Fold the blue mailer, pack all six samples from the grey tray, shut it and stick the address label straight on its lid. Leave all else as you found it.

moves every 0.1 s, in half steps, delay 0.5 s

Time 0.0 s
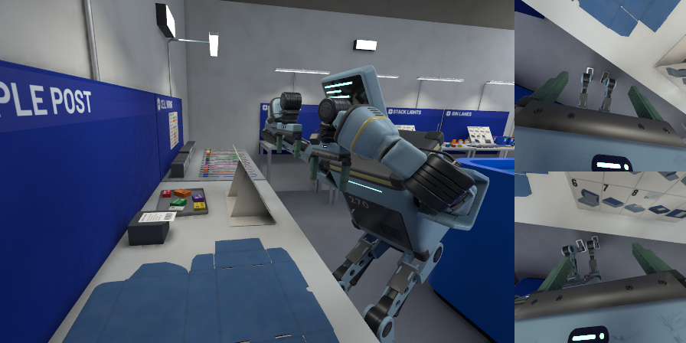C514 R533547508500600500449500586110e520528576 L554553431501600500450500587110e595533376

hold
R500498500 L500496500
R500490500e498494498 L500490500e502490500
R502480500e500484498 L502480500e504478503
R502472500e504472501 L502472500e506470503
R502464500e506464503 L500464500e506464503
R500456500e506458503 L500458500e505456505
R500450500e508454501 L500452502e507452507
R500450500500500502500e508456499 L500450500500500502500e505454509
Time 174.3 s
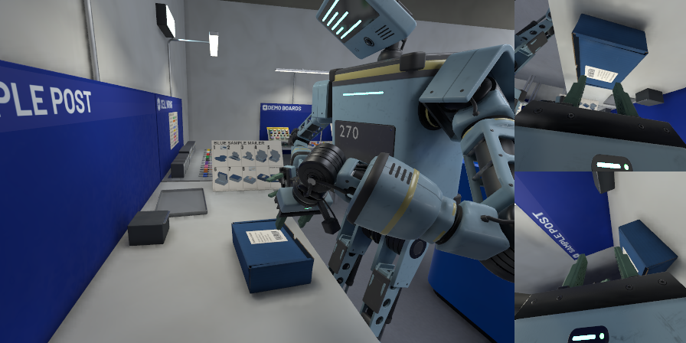C514 R513572474424514436517599501050e556537581 L522568390485582555404500474050e599542331

R500500502
hold
R498502502
hold
R500500500
hold
R478502504500494496510
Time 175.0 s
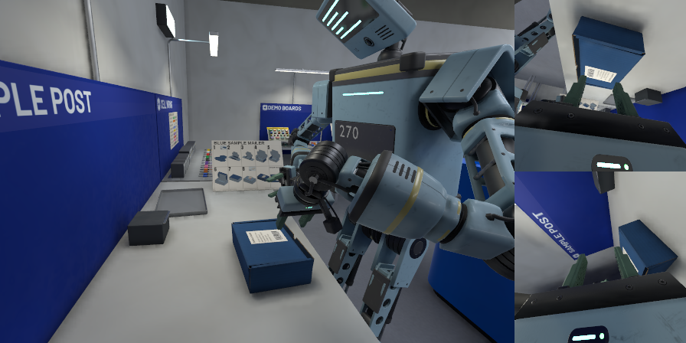C514 R513572474424514436517599501050e556537582 L522568390485582555403500474050e599541331

R430510516502480492500
R393510528506472488500
R381502545508480482500
R387492560510490478500
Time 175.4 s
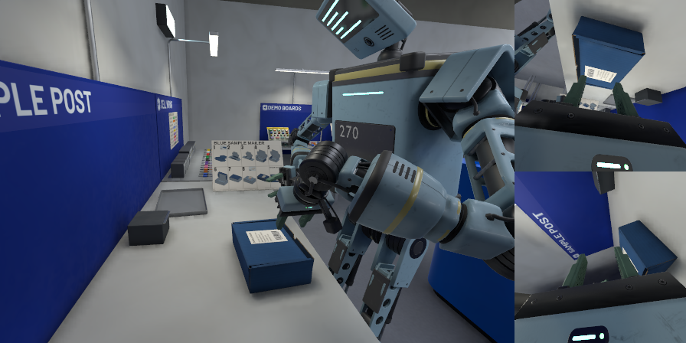C514 R513572474424514436517599501050e556537582 L522568390485582555403500474050e599541331

R396484572510498478500
R402476580508506478500
R408470586508510478500
R424470578506510480500
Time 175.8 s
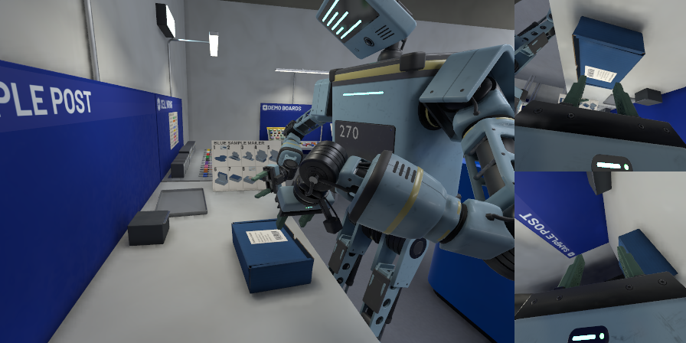C514 R494574480436522426526596507060e548524585 L522568390485582555403500474050e599541331

R453478553502508486500
R475486535500508492500
R481488528502508494500
R481488528502506494500
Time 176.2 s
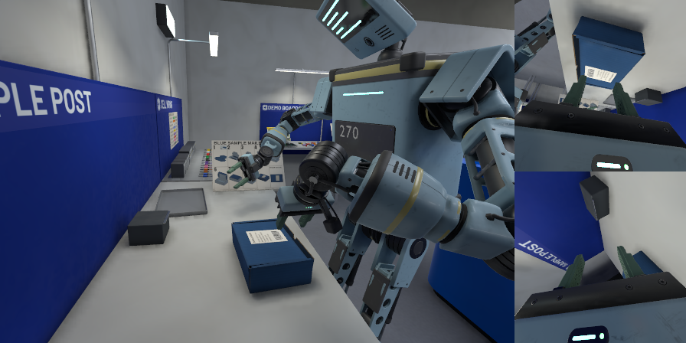C514 R475570494440536429540591512060e545513588 L522568390485582555403500474050e599542331

R481488528500506494500
R483490526500506494500
R481488528500506494500
R479484536500508492500
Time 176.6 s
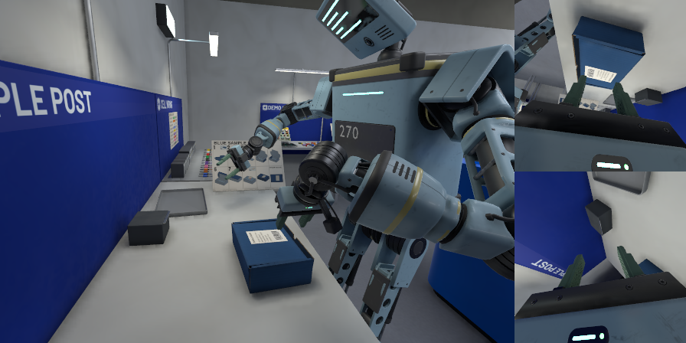C514 R464565506440544433550586511060e545503590 L522568390485582555403500474050e599542331

R477478545500512490500
R475478549498512488500
R475476549498512488500
R471470563498518486500e514482506
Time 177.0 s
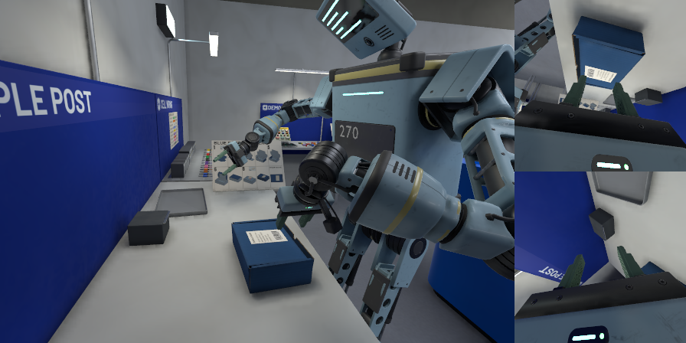C514 R461563511439546435554584509060e546501590 L522568390485582555403500474050e599542331

R466458589496524482500e520478510
R466444609492530478500e528478513 L500500500
R473446623485536472500e532472511
R479432626481538474500
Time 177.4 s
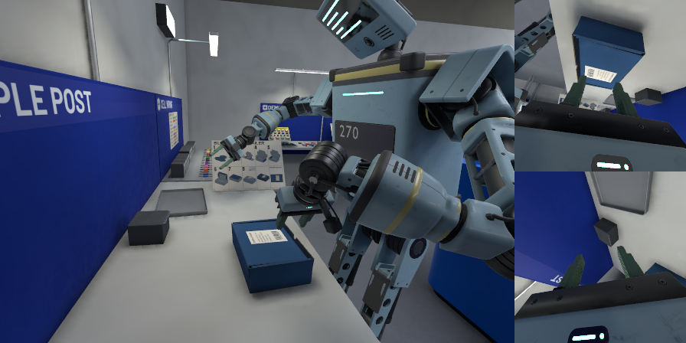C514 R455558522438551440562579503060e547495592 L522568390485582555403500474050e599542331

R493444620479536472500
R501444618477538474500
R511446618473540475500
R523450618469540473500
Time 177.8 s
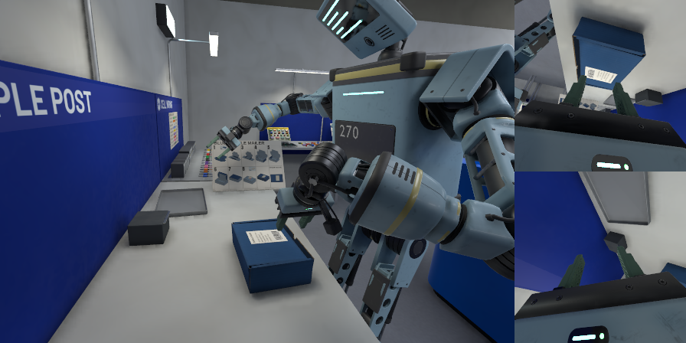C514 R447548543435558451572567484060e553490594 L522568390485582555403500474050e599542331

R532452615467540473500
R544454611463542473500
R554458609459544473500
R562466605455542473500e530490503
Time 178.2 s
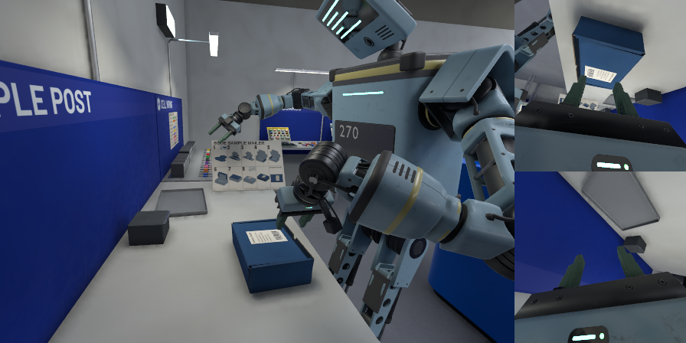C514 R447536570435564459575546452060e559484595 L522568390485582555403500474050e599541331

R570472603453538473500e530512505
R576486600453534475500e522532508
R576506600455532477500e508544508
R574528590456528479500e496550504
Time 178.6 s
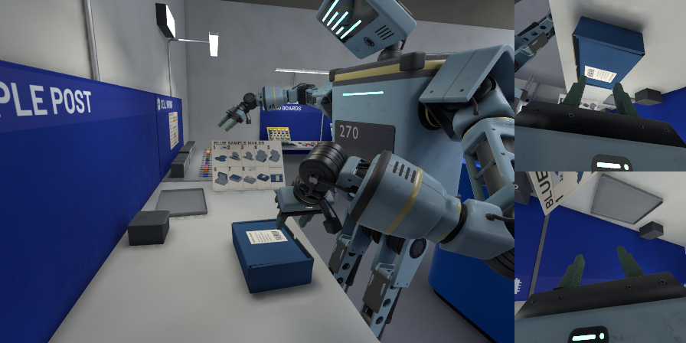C514 R456526594436567462561513422060e566478596 L522568390485582555403500474050e599541331

R578536576456526479500e494546502
R563558547466520483500e498544502
R536588515e506540502
R514586498498502498500
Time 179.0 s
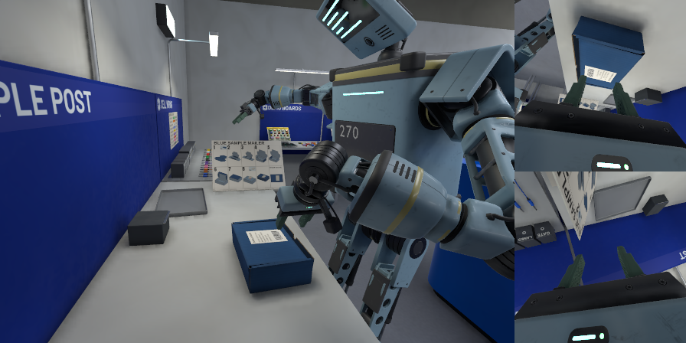C514 R472522617438565456536474410060e571484597 L522568390485582555403500474050e599542331

R504544496
R502512498
hold
hold
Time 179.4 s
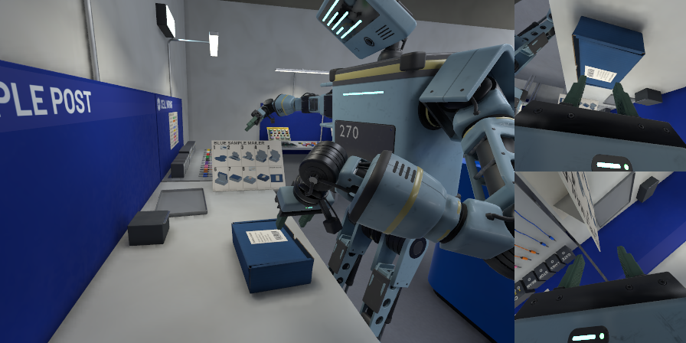C514 R485534628438561450519450416060e571493598 L522568390485582555403500474050e599542331

R498524486500500498490e512512500
R497550470500502498480e528528501
R501556468500502500500e530536501
R505552470500500500490e528538497
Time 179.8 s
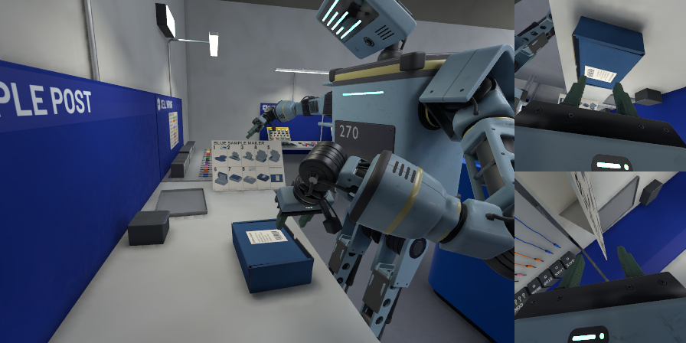C514 R486540627438561450519450415060e572495598 L522568390485582555403500474050e599541331

R506538478e520530498
R504524486e510520500
R502512494
hold
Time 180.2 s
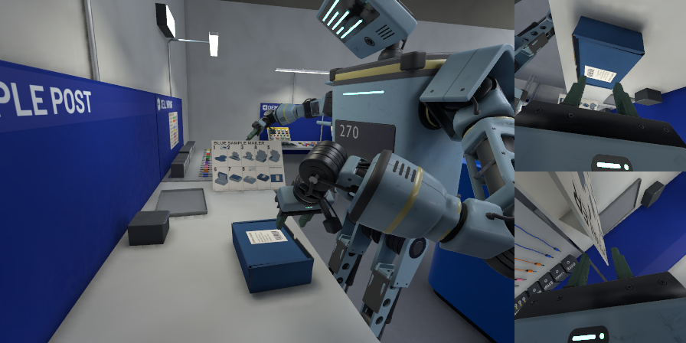C514 R486548622438561451518450415040e576500598 L522568390485582555403500474050e599541331

R500506498500500502470
hold
hold
R498504500
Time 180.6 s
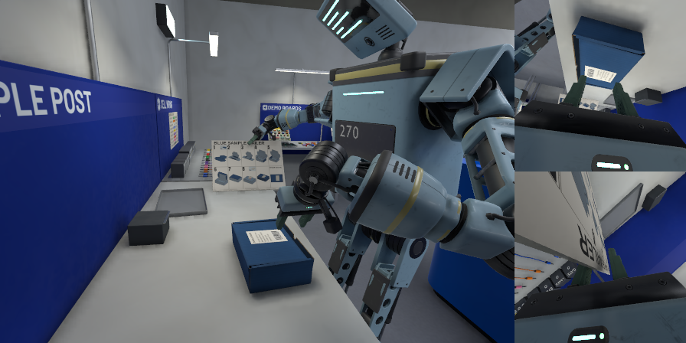C514 R487553619438561451518450415030e579504597 L522568390485582555403500474050e599541331

hold
hold
R498496500
R500486498500500502500
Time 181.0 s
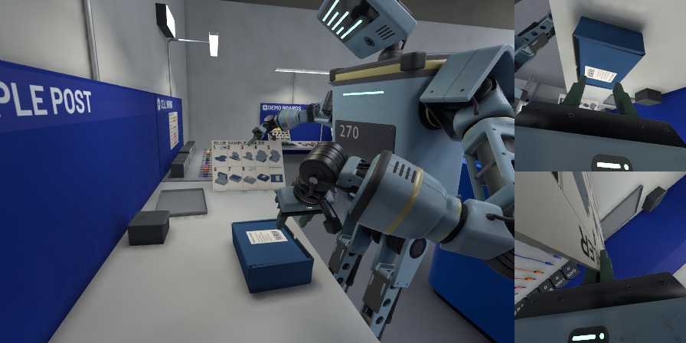C514 R487554619439562451518450415003e579504597 L522568390485582555403500474050e599541331

R504462484500494502500
R513448464498484502500
R521460438498468502500
R524482417498458500500
R522496408498454500500
R518498406498452502500
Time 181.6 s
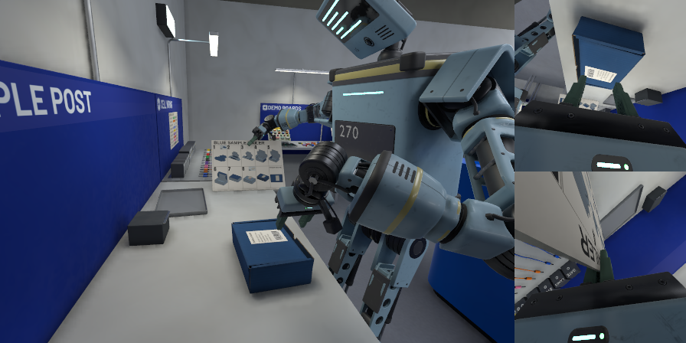C514 R487552619439562451519451415003e581503598 L522568390485582555403500474050e599541331

R512498404500452500500
R506498402500454500500e472500501
R502498400498454500500e466502499
R498498400498452500500e458496497
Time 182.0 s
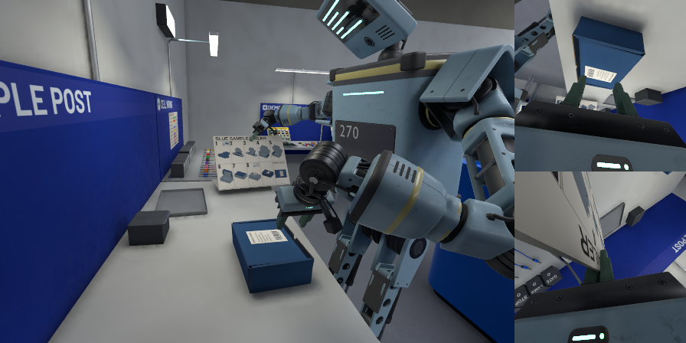C514 R492545604453562437539450423003e582501598 L522568390485582555403500474050e599541331

R494498402500452500500e442488497
R490498402500454500500e436486493
R486498402500456500500e428486490
R482500404500456498500e418486484
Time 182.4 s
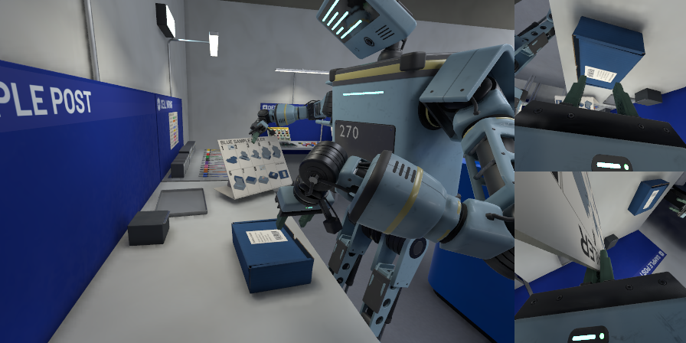C514 R494545583478562424564450441003e577501598 L522568390485582555403500474050e599542331

R476494406500456500500
R474500409500458500500
R470498411500460500500
R468502415500462500500
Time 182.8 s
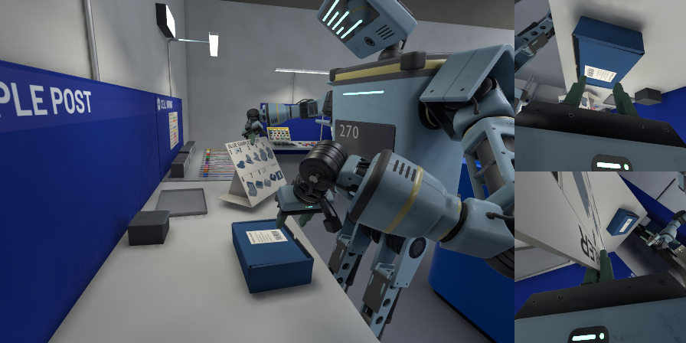C514 R493545564503562421579451465003e567499597 L522567390485582555403500474050e599541331

R470520431500468500500
R477538448500478498500
R489538474502490498500
R498526494
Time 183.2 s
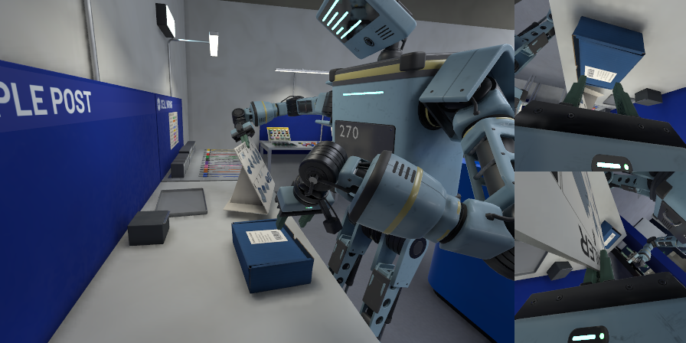C514 R488545541532561428587451496003e543494589 L522568390485582555403500474050e599541331

R500514502
R500508502
R500506500500500500500
hold
